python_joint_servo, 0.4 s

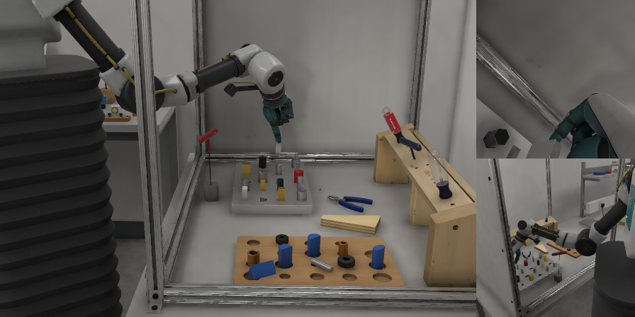R joints 28 8 78 32 -76 -62, 574 -220 895, 19 -13 -97, 55 83 0, 12, tips 16 28 124, 15 65 125, 7 45 62, -10 43 56, -22 42 51. Torso joints 439. Base. Camera -253 -1407 1315, 48 82 -32, 86 -51 -1
arm.servo_j([0.489, 0.134, 1.364, 0.565, -1.332, -1.083])
arm.gripper.move(0.012)
arm.move_thumb(0.016, 0.028, 0.124)
arm.move_index(0.015, 0.065, 0.125)
arm.move_middle(0.007, 0.045, 0.062)
arm.move_ring(-0.010, 0.043, 0.056)
arm.move_little(-0.022, 0.042, 0.051)
torso.move(0.439)
base.move(0.000, 0.000, 0.000)

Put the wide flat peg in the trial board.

arm.servo_j([0.487, 0.135, 1.368, 0.565, -1.333, -1.082])
arm.gripper.move(0.000)
arm.move_thumb(0.018, 0.042, 0.120)
arm.move_index(0.017, 0.051, 0.122)
arm.move_middle(0.007, 0.044, 0.063)
arm.move_ring(-0.010, 0.044, 0.056)
arm.move_little(-0.021, 0.041, 0.052)
base.move(-0.005, 0.003, 0.012)
